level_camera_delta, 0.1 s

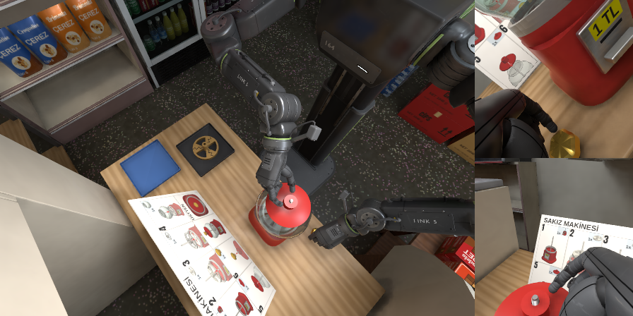R 111 520 130, 47 76 -45, -69 0 -72, 20, tips 13 17 104, 13 61 105, 6 37 52, -9 36 47, -18 35 43. L 261 777 66, 1 100 0, 89 -1 46, 26, tips 13 -13 105, 12 -66 105, 5 -36 62, -8 -34 55, -18 -33 50. Base. Camera 1667, -1 92 40, 100 1 0

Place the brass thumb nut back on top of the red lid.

R474474536500499500516t500488500i500512500m500499505r500498505l500499502 L499504501500501500504t499503500i500497500m500500500r500500500l500500500 B500500500
